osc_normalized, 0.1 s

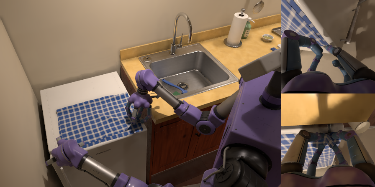R 567 -136 885, 4 28 -96, -9 96 28, 45, tips 0 -32 179, 32 0 179, 0 33 179, -32 0 178. L 795 231 873, 53 -26 -81, -72 36 -59, 25, tips 0 0 179, 34 0 132, 0 -44 179, -34 0 132. Camera 152 626 1935, 33 -64 -70, -89 -46 0

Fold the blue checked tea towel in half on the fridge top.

[-0.001, -0.001, 0.003, 0.000, 0.000, 0.000, 0.56, 0.000, 0.000, 0.000, 0.000, 0.000, 0.000, 0.000, 0.000, 0.000, 0.000, 0.000, 0.000, -0.024, 0.033, 0.032, 0.000, 0.000, 0.000, 0.74, 0.000, 0.000, 0.000, 0.000, 0.000, 0.000, 0.000, 0.000, 0.000, 0.000, 0.000, 0.000]
